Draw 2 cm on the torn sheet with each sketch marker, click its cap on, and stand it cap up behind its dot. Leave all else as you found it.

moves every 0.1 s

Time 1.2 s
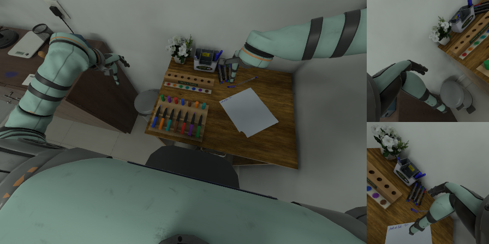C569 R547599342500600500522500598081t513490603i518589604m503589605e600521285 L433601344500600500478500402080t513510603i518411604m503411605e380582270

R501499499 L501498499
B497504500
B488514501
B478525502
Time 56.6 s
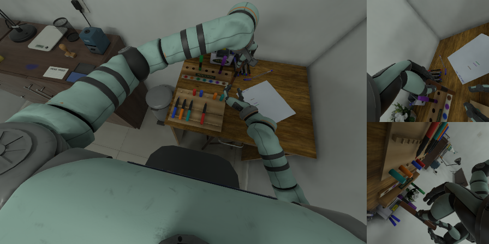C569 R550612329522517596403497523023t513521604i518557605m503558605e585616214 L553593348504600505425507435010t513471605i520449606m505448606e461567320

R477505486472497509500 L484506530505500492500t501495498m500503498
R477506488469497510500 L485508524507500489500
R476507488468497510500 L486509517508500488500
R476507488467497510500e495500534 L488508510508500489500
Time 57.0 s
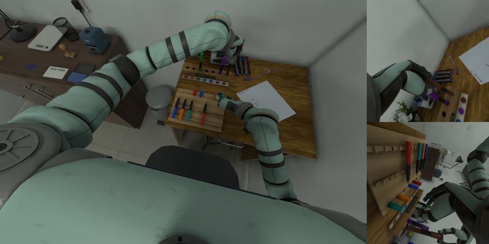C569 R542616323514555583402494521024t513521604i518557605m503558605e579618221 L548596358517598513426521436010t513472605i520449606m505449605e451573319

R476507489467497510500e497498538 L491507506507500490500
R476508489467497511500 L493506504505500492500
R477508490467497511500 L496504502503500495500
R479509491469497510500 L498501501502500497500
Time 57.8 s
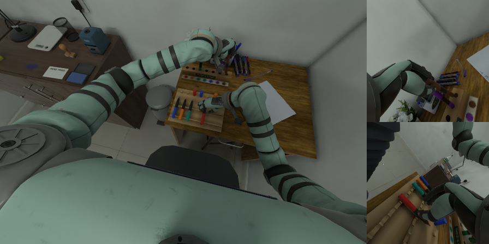C569 R522628312487599508404485523024t513521604i518557605m503558605e579614244 L545600362531592523431538439010t513472605i520449606m505449605e445580316

R497506498 L500498498
R499502499499500501500
hold
hold
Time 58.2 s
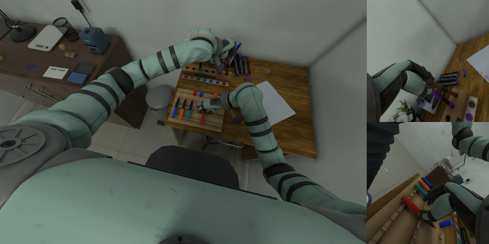C569 R521630312485599504404485523024t513521604i518557605m503558605e578614245 L545600362531592523431538439010t513472605i520449606m506449606e445580316

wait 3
R500499499
hold
hold
R500501500t500503500i500498500m500497500 L500500499
R500503500m500499500 L500502499501500500500
R500505499t500504499m500499499 L500504498
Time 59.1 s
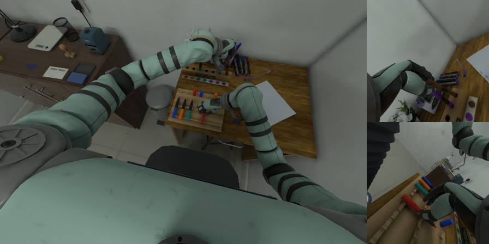C569 R521631312485599504404485523021t513523604i518556605m503556605e578614244 L545600362531592523431539439010t513472605i520449606m506449606e445581315

R499508498t500501500m500499500 L500505498
R499510499t500503500i499498500m500498500 L499503498
R500509499t500500501i500499500m500499500 L498501497500500501500
R500506499t500502500i500498500 L500499499498500503500
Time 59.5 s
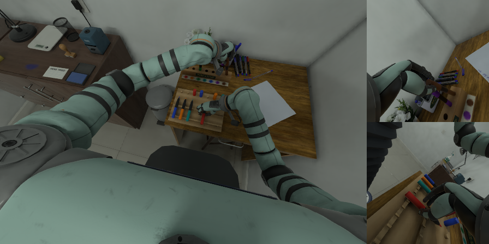C569 R521636312485599504404485523017t513525604i518554605m503555605e577615243 L545603361531592523431538439010t513472605i520449606m506449606e445582315

R500504499t500499500i500501500m500499500 L504497503496500506500
Ri500501500 L509496507493500509500
Ri500501500 L513496509492500511500
L514497509492500511500
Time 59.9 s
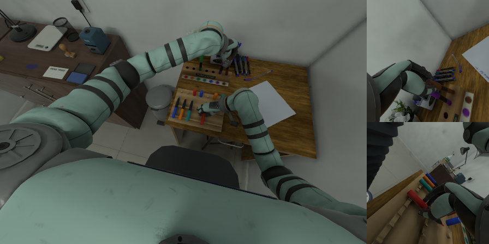C569 R521637312485599504404485523017t513525604i518555605m503554605e576616242 L548602364519597514427524436010t513472605i520449606m506449606e453574318

L513500509492500510500
L512502508493500509500
L509505506495499507500
L505508503498499504500
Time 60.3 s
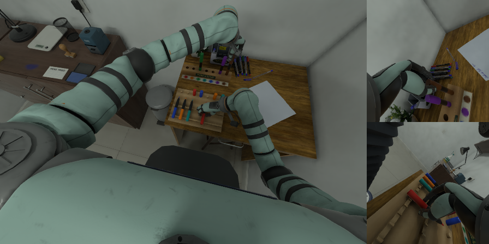C569 R521637312485599504404485523017t513524604i518555605m503554605e576616242 L552604367506600504425507435010t513472605i520449606m506449606e467566318

L501509500500500501500
L500508500
R499499500 L500506500
L499502499
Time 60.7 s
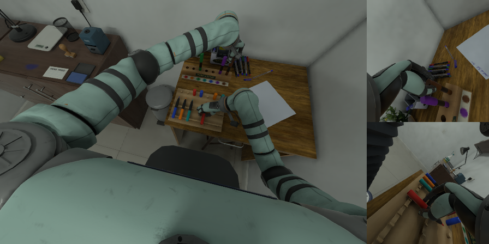C569 R521637312485599504404485523017t513524604i518555605m503554605e576616242 L554609368504600503425505434010t513472605i520449606m506449606e469567317

hold
hold
R499498499t500502500i500498500m500498500 L499499499t500496499i500502499
Rt500504500i500496500m500495500 L499500499t500499500i500501500m500501500
Rt500504500i500495500 Lt500501500i500499500m500499500
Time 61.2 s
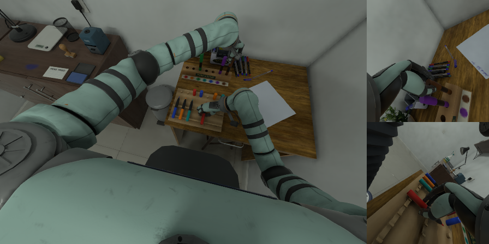C569 R521637312485599504404485523014t513526604i518553605m503553605e576616242 L554609368504600503425505434010t513472605i521449605m506449606e469567317

Rt500504500i500495500m500495500 L499500499t500501500i500498500m500498500
Rt500501500i500498500m500499500 L499501499t500502500i500498500m500497500
R500498500t500505498i500498499m500499499 Lt500503500i500497500m500497500
R500496499t501510497i499495498m500497498 L500495499t500506500i500495500m500495500
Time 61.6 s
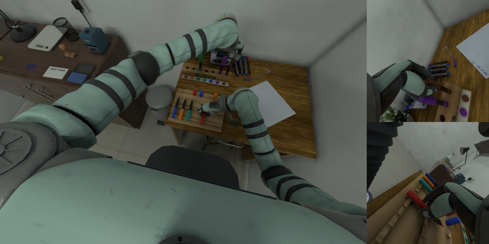C569 R521637312485599504404485523012t513526605i518551606m503551606e576615242 L554610368504600503425505434015t512474605i521447606m506446606e469567317

R500493499t501513496i499494497 L500489498i499495500
R499487499i499493498 L499485497
R500482500500501500500m501496499e502497507 L498484496
R504479502498503501500i500493498e505496509 L495484490
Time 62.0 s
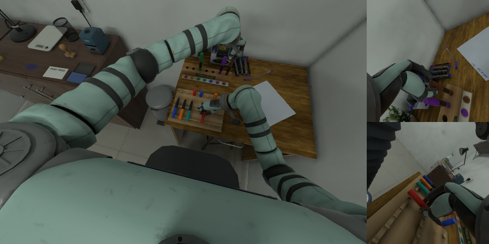C569 R521633312485599504404485523010t513528604i517551605m503551605e577615244 L554605368504600503425505434024t512479605i520442606m506442606e468566318

R509478504495505503500e510493512 L491486484
R517479509491508505500e514491513 L483494478
R525481514487512507500e516489513 L474503474499500501500
R532484519484516509500e519488513 L465512474e461514502
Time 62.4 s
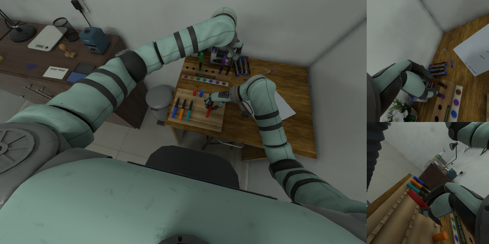C569 R529623316478597493409482538010t513528604i518551605m504551606e583611249 L547602359504600504425505434025t512479605i520442606m506442606e457569319

R538486522483518510500e520487512 L458519476498500502500
R541489521483518510500e519487509 L454523479
R542492518483517510500e518487506 L453525481498500502500
R543497513484516509500e517489503 L454526482
